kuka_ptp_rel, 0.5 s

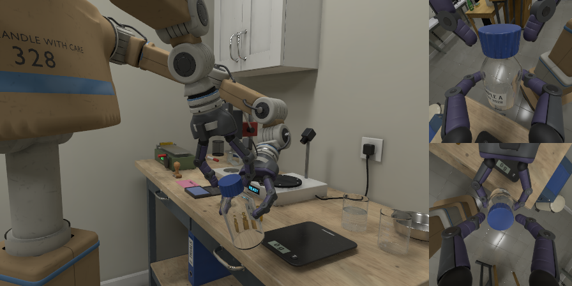R joints 96 -12 -104 74 -62 -4 -169, 422 72 223, 24 24 -94, 95 -26 18, 55, tips 0 -36 146, 0 35 146. L joints 70 19 -96 42 -52 51 97, 442 92 156, -18 -82 -54, -94 31 -16, 61, tips 0 41 146, 0 -37 146. Torso joints 719. Camera 558 -469 380, -29 94 -15, 95 30 1

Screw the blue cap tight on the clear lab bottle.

R: PTP_REL {A1 -0.46, A2 -0.37, A3 -0.15, A4 -0.65, A5 0.18, A6 -0.27, A7 0.47}
R: GRIP(24.9)
R: SET_thumb({thumb_x 0.0, thumb_y 21.9, thumb_z -7.8})
R: SET_index({index_x 0.0, index_y -30.8, index_z -12.7})
L: PTP_REL {A1 -0.26, A2 0.47, A3 0.74, A4 0.73, A5 -0.16, A6 -0.77, A7 0.10}
L: GRIP(46.1)
